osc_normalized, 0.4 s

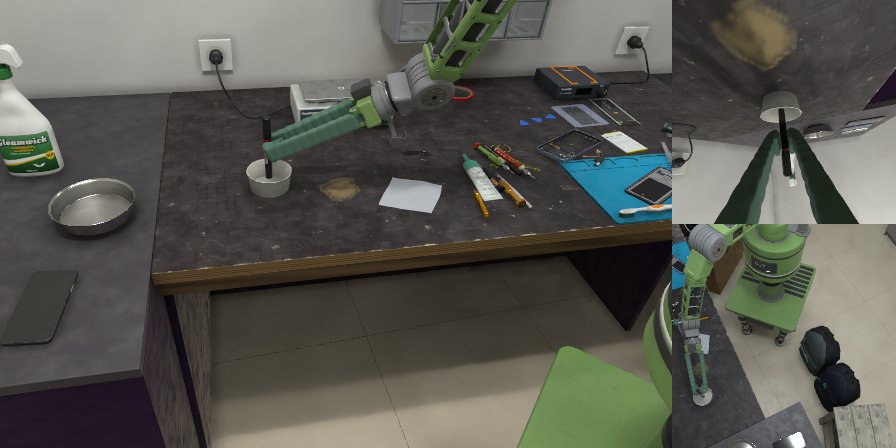R 904 -53 100, 76 43 -49, -50 87 -2, 12. Camera 314 649 632, 42 -66 -62, -83 -56 4

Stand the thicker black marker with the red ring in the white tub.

[0.002, -0.001, -0.111, 0.003, 0.000, 0.004, 0.49]
